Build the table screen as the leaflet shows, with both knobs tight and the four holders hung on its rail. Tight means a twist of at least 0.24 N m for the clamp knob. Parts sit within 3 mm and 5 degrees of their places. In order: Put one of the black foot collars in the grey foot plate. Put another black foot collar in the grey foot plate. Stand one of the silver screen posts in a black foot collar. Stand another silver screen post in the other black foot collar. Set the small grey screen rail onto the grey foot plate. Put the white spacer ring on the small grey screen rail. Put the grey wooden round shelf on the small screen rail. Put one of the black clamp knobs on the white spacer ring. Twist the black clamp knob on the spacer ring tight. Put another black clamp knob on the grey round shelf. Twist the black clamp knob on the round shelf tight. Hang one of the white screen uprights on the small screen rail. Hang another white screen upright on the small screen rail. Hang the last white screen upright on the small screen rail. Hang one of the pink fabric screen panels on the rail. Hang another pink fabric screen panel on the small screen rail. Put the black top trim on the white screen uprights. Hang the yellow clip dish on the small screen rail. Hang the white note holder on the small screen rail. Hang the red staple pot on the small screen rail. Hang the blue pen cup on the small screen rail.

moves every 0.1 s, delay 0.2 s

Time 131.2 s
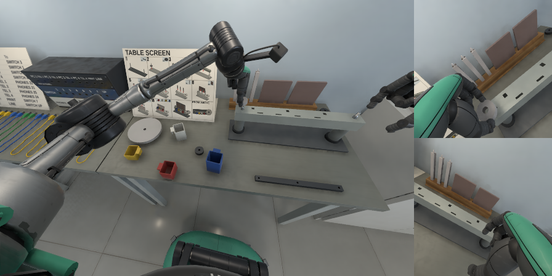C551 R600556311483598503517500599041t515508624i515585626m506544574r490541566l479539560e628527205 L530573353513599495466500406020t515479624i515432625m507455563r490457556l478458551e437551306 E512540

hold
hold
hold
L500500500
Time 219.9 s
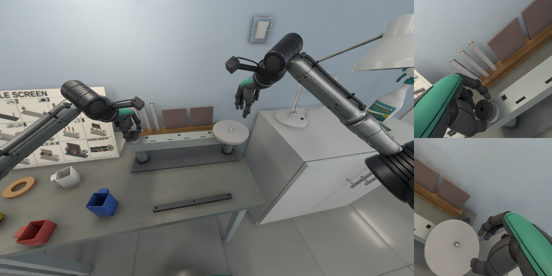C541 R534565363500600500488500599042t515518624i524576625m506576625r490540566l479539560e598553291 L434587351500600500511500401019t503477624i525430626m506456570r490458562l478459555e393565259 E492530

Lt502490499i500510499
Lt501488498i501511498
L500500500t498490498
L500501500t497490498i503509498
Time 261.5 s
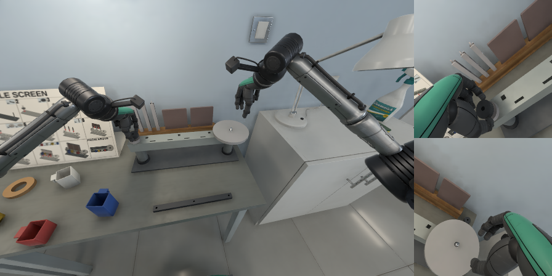C541 R534565363500600500488500599042t515518624i524576625m506576625r490540566l479539560e598553291 L435585350500600500511500401022t514477624i516425626m507455569r490459562l478459557e393565259 E492530

Lt497490498
Lt496490498i503513498
Lt495489497i504514497
Lt494488498i506514497
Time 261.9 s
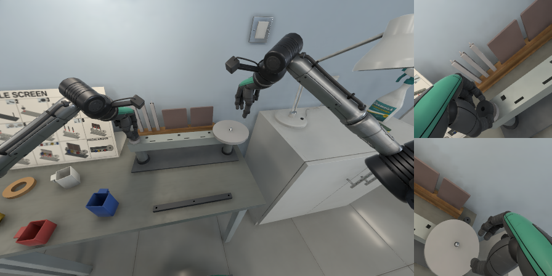C542 R534561362500600500488500599042t515518624i524576625m506576625r490540566l479539560e598549290 L435581350500600500511500401015t516472624i515428626m507456569r490459562l478459557e393561258 E492530

Lt494487498i506514497
Lt494485498i505514497
Lt495484498i503514497
Lt497484498i502514497
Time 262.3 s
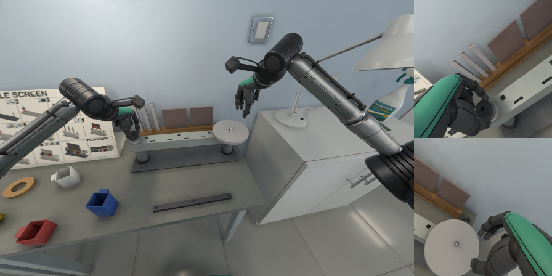C541 R534565363499600500488500599042t515518624i524576625m506576625r490540566l479539560e598553291 L435585350500600500511500401012t510471625i522432626m507455569r490459562l478459557e393565259 E492530

Lt499484497
Lt494497499i505499500
Lt493500499i505495501
Lt496502499i504493500
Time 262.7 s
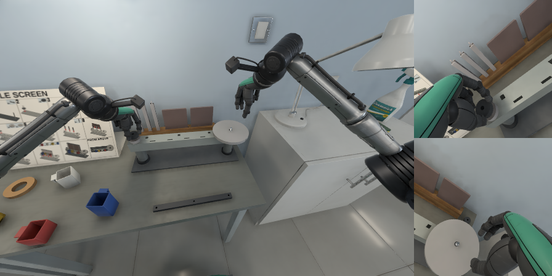C541 R534565363499600500488500599042t515518624i524576625m506576625r490540566l479539560e598553291 L435585350500600500511500401006t501468625i529439625m507455569r490459562l478459557e393565259 E492530

Lt504506500i497492500
Lt513509500i488491500
Lt518508500i482492500
Lt515504499i485497500
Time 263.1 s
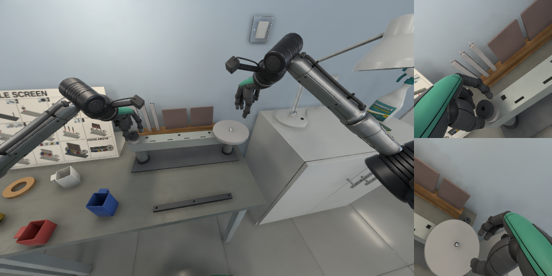C542 R534561362500600500488500599042t515518624i524576625m506576625r490540566l479539560e598549290 L435581350500600500511500401011t497470624i533432625m507455569r490459562l478459557e393561258 E492530

Lt509497499i492503500
Lt504490498i499511499
Lt501486498i501515498
L500500499t497489498i502514497
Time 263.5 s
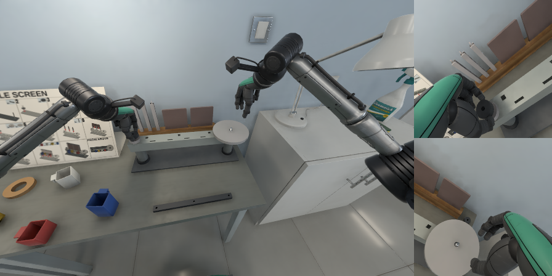C541 R534565363500600500488500599042t515518624i524576625m506576625r490540566l479539560e598553291 L435585350500600500511500401020t516476624i514426625m507455569r490459562l478459557e393565259 E492530

hold
Lt496490498i504514497
Lt495489498i506514497
Lt494487498i507515497
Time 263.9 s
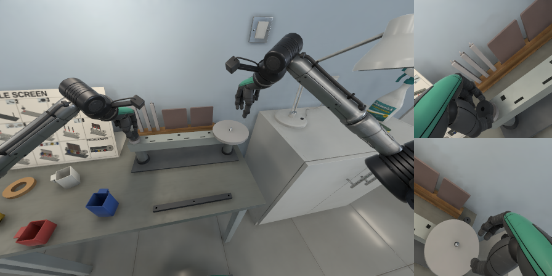C542 R534561362500600500488500599042t515518624i524576625m506576625r490540566l479539560e598549290 L435581350500600500511500401015t516472624i514428626m507456569r490459562l478459557e393561258 E492530

Lt493486498i505514497
Lt494485498i504514497
Lt496484498i502514497
Lt498484498i501513497
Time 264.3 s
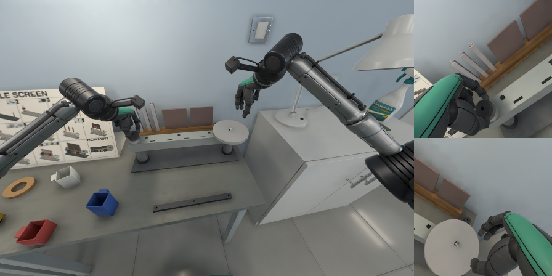C541 R534565363499600500488500599042t515518624i524576625m506576625r490540566l479539560e598553291 L435585350500600500511500401011t509471625i524432625m507455569r490459562l478459557e393565259 E492530

Lt494496499i504500500
Lt493499499i505497501
Lt494501499i505495501
Lt501504499i500493500
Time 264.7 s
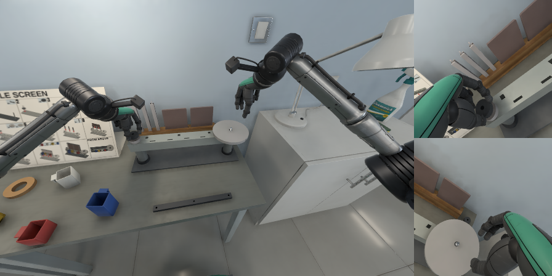C541 R534565363499600500488500599042t515518624i524576625m506576625r490540566l479539560e598553291 L435585350500600500511500401006t499468625i531438625m507455569r490459562l478459557e393565259 E492530

Lt510508500i491491500
Lt517509500i483491500
Lt518507500i483494500
Lt512501499i490501499
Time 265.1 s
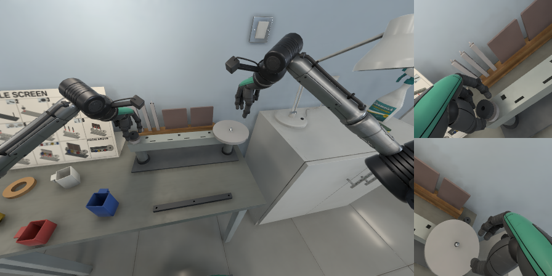C542 R534561362500600500488500599042t515518624i524576625m506576625r490540566l479539560e598549290 L435581350500600500511500401013t499471624i530430626m507455569r490459562l478459557e393561258 E492530

Lt505493499i497508499
Lt501487498i501514498
Lt498487498i502515498
Lt497490498
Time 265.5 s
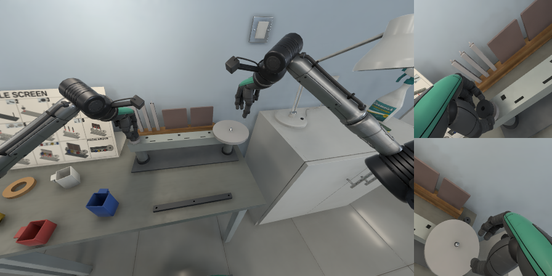C542 R534561362500600500488500599042t515518624i524576625m506576625r490540566l479539560e598549290 L435581350500600500511500401016t517473624i514427625m507455569r490459562l478459557e393561258 E492530

Lt496490497i503514497
Lt495489497i504514497
Lt494488498i506515497
Lt493487498i506515497
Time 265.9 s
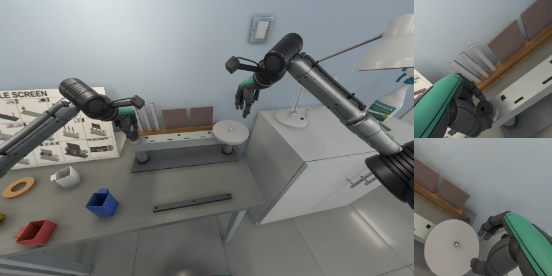C542 R534561362500600500488500599042t515518624i524576625m506576625r490540566l479539560e598549290 L436581350500600500511500401014t515471624i516429626m507455569r490459562l478459557e393561258 E492530

Lt494485498i506515497
Lt495484498i503514497
Lt497484498i501513497
Lt494496499i504501500
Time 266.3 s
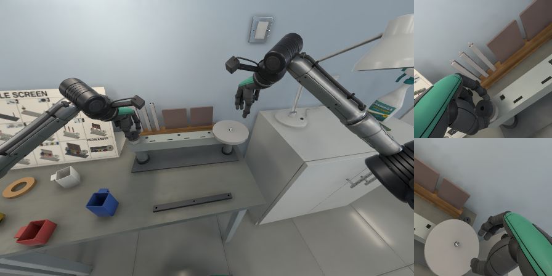C541 R534565363499600500488500599042t515518624i524576625m506576625r490540566l479539560e598553291 L435585350500600500511500401009t506470625i526435625m507455569r490459562l478459557e393565259 E492530

Lt494498499i505498500
Lt494500499i506496500
Lt498502499i502495500
Lt506507500i495492500
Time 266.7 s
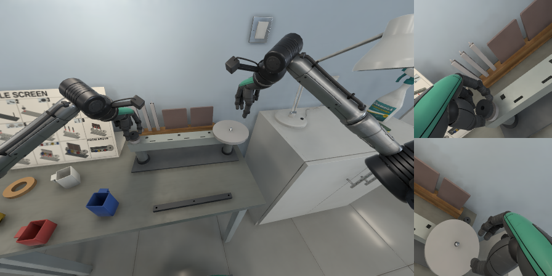C541 R534565363500600500488500599042t515518624i524576625m506576625r490540566l479539560e598553291 L435585350500600500511500401007t497468624i532436625m507455569r490459562l478459557e393565259 E492530

Lt515509500i486491500
Lt519508500i482493500
Lt514503499i486498500
Lt507496499i494505500
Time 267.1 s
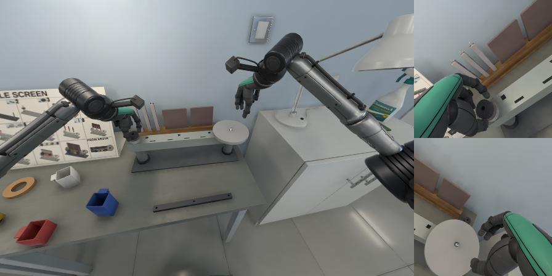C541 R534565363500600500488500599042t515518624i524576625m506576625r490540566l479539560e598553291 L435585350500600500511500401017t503474624i527428625m507455569r490459562l478459557e393565259 E492530

Lt502489498i500512499
Lt501486498i502515498
Lt497489498
Li502513497
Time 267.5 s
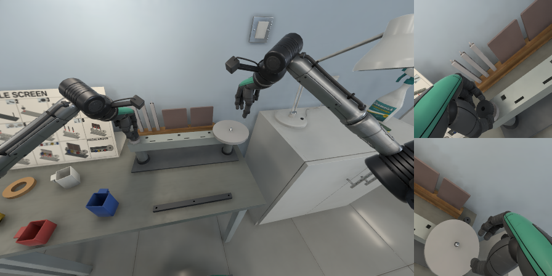C542 R534561362500600500488500599042t515518624i524576625m506576625r490540566l479539560e598549290 L435581350500600500511500401016t517473623i514427626m507456569r490459562l478459557e393561258 E492530

Lt496490498i504514497
Lt494489498i505514497
Lt493488498i506514497
Lt493486498i505515497
Lt495485498i505515497
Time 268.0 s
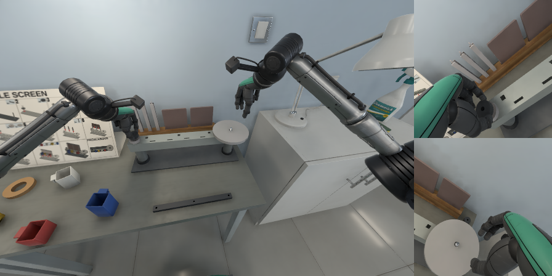C541 R534565363499600500488500599042t515518624i524576625m506576625r490540566l479539560e598553291 L435585350500600500511500401014t513471624i518430626m507455569r490459562l478459557e393565259 E492530

Lt497484498i503515497
Lt499484498
Lt494497499i504499500
Lt493500499i505495500
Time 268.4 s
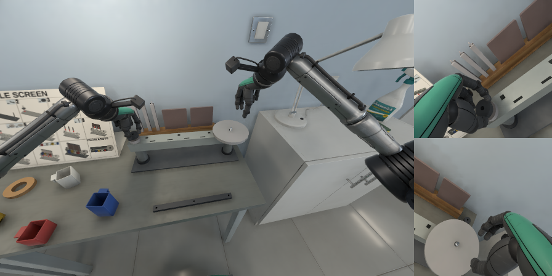C541 R534565363499600500488500599042t515518624i524576625m506576625r490540566l479539560e598553291 L435585350500600500511500401007t503469625i528437625m507455569r490459562l478459557e393565259 E492530

Lt495502499i504494500
Lt502505500i498493501
Lt511509500i489491500
Lt518509500i483492500
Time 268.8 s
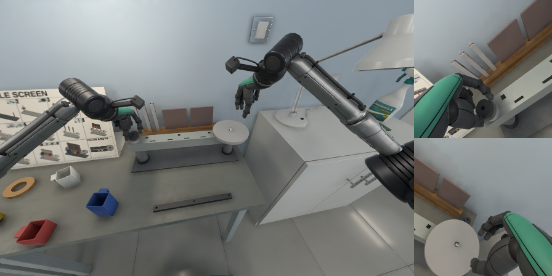C541 R534565363500600500488500599042t515518624i524576625m506576625r490540566l479539560e598553291 L435585350500600500511500401007t496468624i533436625m507455569r490459562l478459557e393565259 E492530

Lt517506500i484495500
L500500500t510499499i491502500
Lt504491498i498510499
Lt501486498i501514498
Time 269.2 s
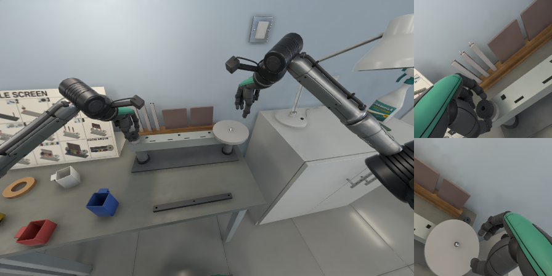C541 R534565363500600500488500599042t515518624i524576625m506576625r490540566l479539560e598553291 L435585350500600500511500401022t513477624i517425626m507455569r490459562l478459557e393565259 E492530

Lt498488498i502514498
Lt497490498
Lt496490497i503514497
Lt495489498i505514497
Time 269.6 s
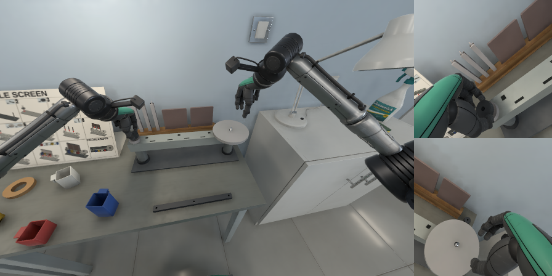C542 R534561362500600500488500599042t515518624i524576625m506576625r490540566l479539560e598549290 L435581350500600500511500401015t516472624i514428626m507456569r490459562l478459557e393561258 E492530

Lt494488498i506515497
Lt494486498i507515497
Lt495485498i505516497
Lt497484498i503516496
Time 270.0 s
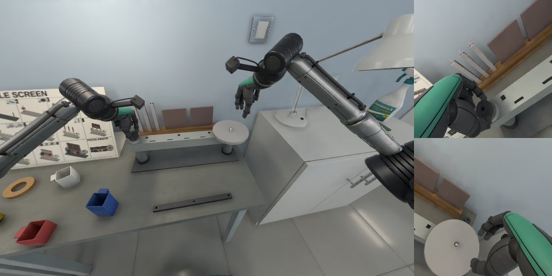C542 R534561362500600500488500599042t515518624i524576625m506576625r490540566l479539560e598549290 L435581350500600500511500401015t512472624i518429626m507455569r490459562l478459557e393561258 E492530

Lt500484498i501515496
Lt496496500i504503500
Lt496499500i505499500
Lt496501499i504497500
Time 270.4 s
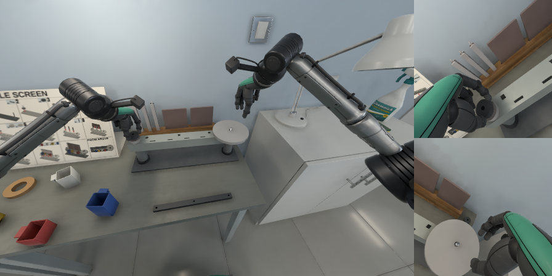C541 R534565363500600500488500599042t515518624i524576625m506576625r490540566l479539560e598553291 L435585350500600500511500401008t501468624i529435626m507455569r490459562l478459557e393565259 E492530

Lt500503500i500495500
Lt508508500i493492500
Lt516509500i485491500
Lt519507500i483493500
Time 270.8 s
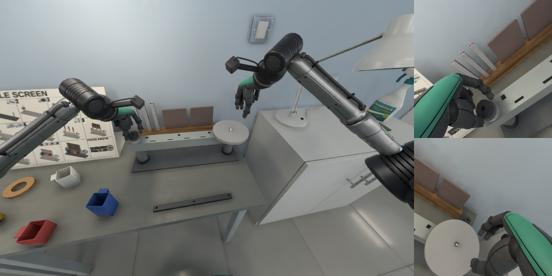C542 R534561362500600500488500599042t515518624i524576625m506576625r490540566l479539560e598549290 L435581350500600500511500401008t495468624i534435625m507455569r490459562l478459557e393561258 E492530

Lt513502499i488499500
Lt506494499i495507499
Lt502488498i500513498
Lt501486498i502514498
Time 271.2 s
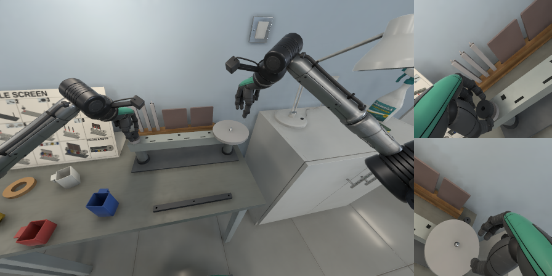C541 R534565363500600500488500599042t515518624i524576625m506576625r490540566l479539560e598553291 L435586350500600500511500401021t515477624i516425626m507455569r490459562l478459557e393565259 E492530

Lt497489498
Lt496490498i503513498
Lt495489497i504513497
Lt494488497i505514497
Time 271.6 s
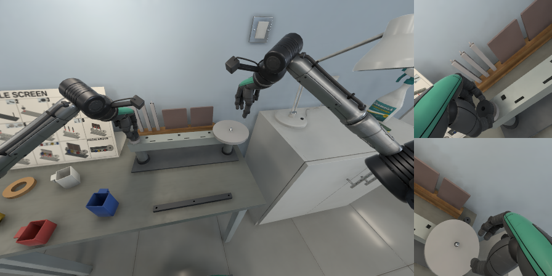C542 R534561362500600500488500599042t515518624i524576625m506576625r490540566l479539560e598549290 L435581350500600500511500401015t516472624i515429626m507456569r490459562l478459557e393561258 E492530

Lt494486498i506515497
Lt495485498i505515497
Lt497483498i504515497
Lt499483498i502515497
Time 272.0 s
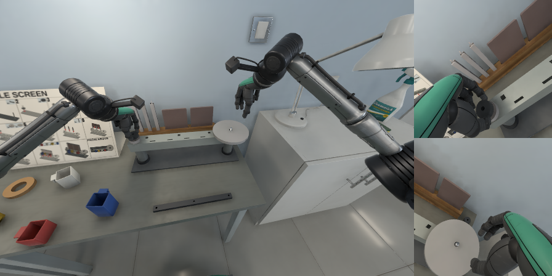C541 R534565363500600500488500599042t515518624i524576625m506576625r490540566l479539560e598553291 L435585350500600500511500401014t510472624i520430626m507455569r490459562l478459557e393565259 E492530

hold
Lt496498500i504500500
Lt496501500i505496500
Lt498502500i504495500
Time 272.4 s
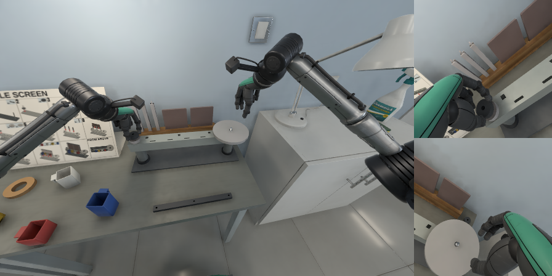C541 R534565363500600500488500599042t515518624i524576625m506576625r490540566l479539560e598553291 L435585350500600500511500401006t499468624i530438626m507455569r490459562l478459557e393565259 E492530

Lt505505500i497492500
Lt513508500i488491500
Lt519508500i482492500
Lt516504499i485497500
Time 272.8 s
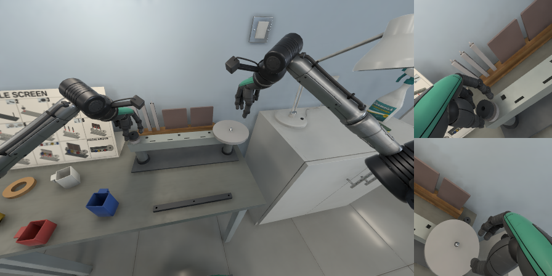C542 R534561362500600500488500599042t515518624i524576625m506576625r490540566l479539560e598549290 L435581350500600500511500401011t496470625i533432626m507455569r490459562l478459557e393561258 E492530

Lt509497499i492504500
Lt503490498i499511499
Lt501486498i502514498
Lt497489498i502513498
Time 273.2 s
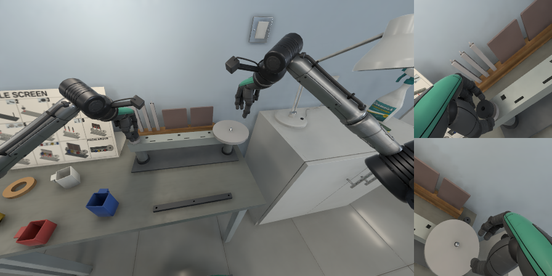C541 R534565363500600500488500599042t515518624i524576625m506576625r490540566l479539560e598553291 L435586350500600500511500401020t516476624i514426626m507455569r490459562l478459557e393565259 E492530

Li502513497
Lt495489497i503513497
Lt495488497i505514497
Lt494486498i506514497
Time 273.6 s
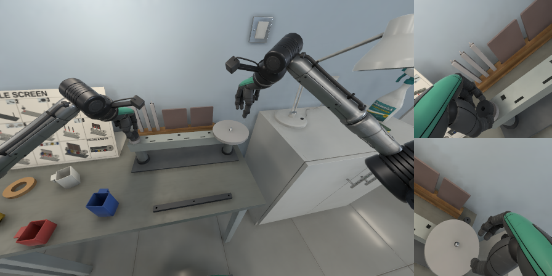C541 R534565363500600500488500599042t515518624i524576625m506576625r490540566l479539560e598553291 L435585350500600500511500401015t516473624i515429626m507456569r490459562l478459557e393565259 E492530

Lt494485498i506514497
Lt496484498i505515497
Lt498483498i503515497
Lt500484498i500514497
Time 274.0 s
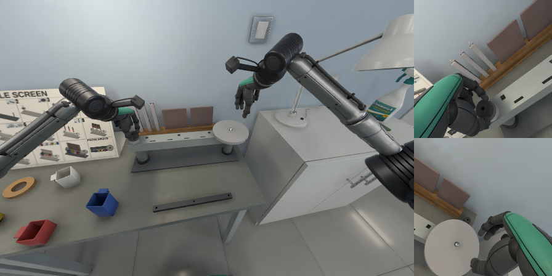C541 R534565363500600500488500599042t515518624i524576625m506576625r490540566l479539560e598553291 L435585350500600500511500401013t509472625i522431626m507455569r490459562l478459557e393565259 E492530

Lt495497500i503501500
Lt495500499i505497500
Lt496501499i505495500
Lt501504500i500493500
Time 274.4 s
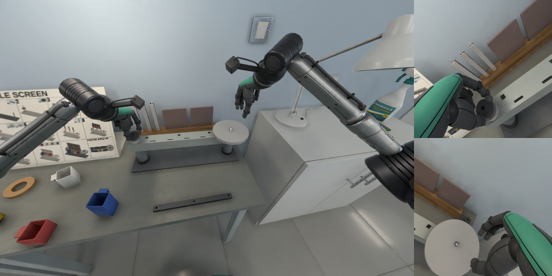C541 R534565363500600500488500599042t515518624i524576625m506576625r490540566l479539560e598553291 L435585350500600500511500401006t499468625i530438625m507455569r490459562l478459557e393565259 E492530

L500500500t509507500i491491500
Lt517508500i483491500
Lt518506500i483494500
Lt512501499i490501499
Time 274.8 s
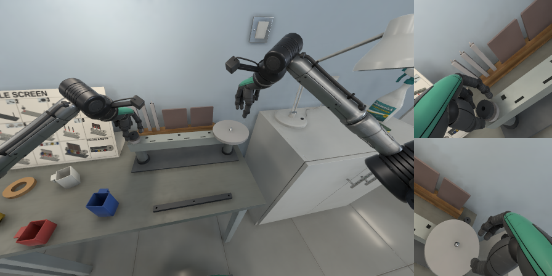C542 R534561362500600500488500599042t515518624i524576625m506576625r490540566l479539560e598549290 L435581350500600500511500401014t499472625i531430626m507455569r490459562l478459557e393561258 E492530

Lt505493499i497509499
Lt501487498i501514499
Lt498488498i502514498
Lt497490498
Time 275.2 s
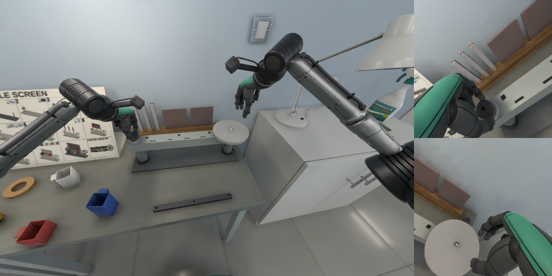C541 R534565363500600500488500599042t515518624i524576625m506576625r490540566l479539560e598553291 L435586350500600500511500401020t517476624i515426625m507455569r490459562l478459557e393565259 E492530

Lt496490497i503513497
Lt495489497i504513497
Lt494488498i505514497
Lt494486498i506514497
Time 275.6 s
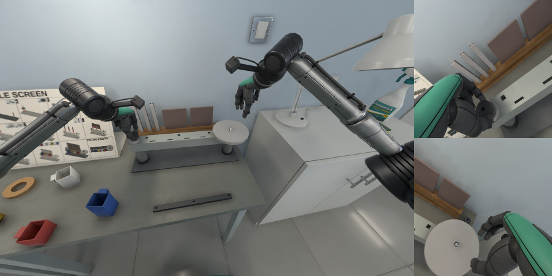C542 R534561362500600500488500599042t515518624i524576625m506576625r490540566l479539560e598549290 L435582350500600500511500401014t515472624i516429626m507455569r490459562l478459557e393561258 E492530

Lt494485498i505515497
Lt496484498i504515497
Lt498484498i501514497
Lt494496499i504502500
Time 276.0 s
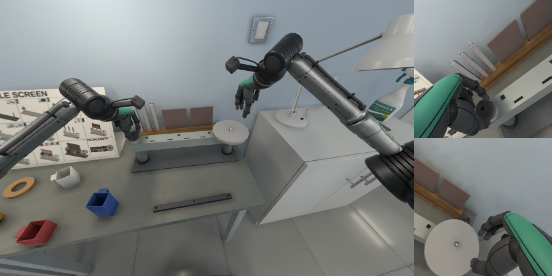C541 R534565363499600500488500599042t515518624i524576625m506576625r490540566l479539560e598553291 L435585350500600500511500401011t506471625i525433626m507455569r490459562l478459557e393565259 E492530

Lt494498499i504498500
Lt494500499i505496500
Lt498502500i502495500
Lt506507500i495492500
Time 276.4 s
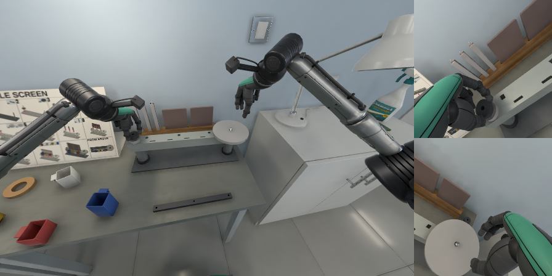C541 R534565363499600500488500599042t515518624i524576625m506576625r490540566l479539560e598553291 L435586350500600500511500401006t499468625i531438625m507455569r490459562l478459557e393565259 E492530

Lt515509500i486491500
Lt519508500i482493500
Lt515503499i487498500
Lt508496499i494505500
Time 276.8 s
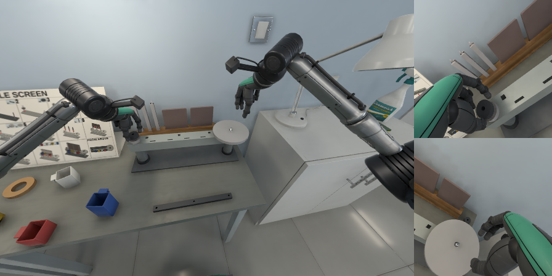C542 R534561362500600500488500599042t515518624i524576625m506576625r490540566l479539560e598549290 L435582350500600500511500401014t499472625i530430625m507455569r490459562l478459557e393561258 E492530

Lt503489498i500512499
Lt500486498i501515498
Lt497489498i502514497
Lt496490498
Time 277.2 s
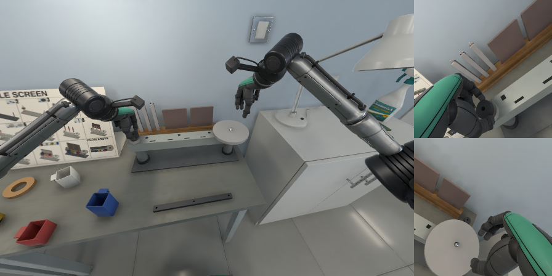C542 R534561362500600500488500599042t515518624i524576625m506576625r490540566l479539560e598549290 L435582350500600500511500401018t517474624i514427626m507455569r490459562l478459557e393561258 E492530

Lt495489498i504513497
Lt494489498i505514497
Lt493487498i506514497
Lt494486498i506515497
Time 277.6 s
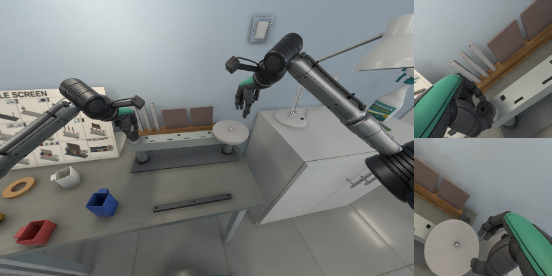C542 R534561362499600500488500599042t515518624i524576625m506576625r490540566l479539560e598549290 L436581350500600500511500401014t514472624i517430626m507455569r490459562l478459557e393561258 E492530

Lt495484498i505515497
Lt496484498i502514497
Lt499484498i500512497
Lt494497499i504499500
